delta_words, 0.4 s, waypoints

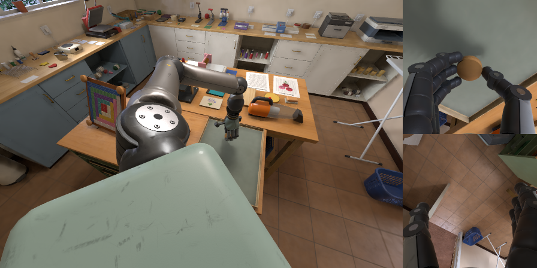R 462 287 -247, 0 100 0, -44 0 90, 126, tips 0 -75 145, 23 74 147, 0 74 147, -23 74 147. L 158 652 505, 1 100 -2, -26 3 96, 36, tips 0 27 145, 23 -20 146, 0 -27 147, -23 -20 146. Base. Head 64 52. Camera 730, 0 79 62, 100 0 0

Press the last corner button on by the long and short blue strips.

R right 1 tipaway 0 L left 146 up 9 away 48 ccw 4 close 15t500494498i500500500m500509498r500500500 B500500500 E500500
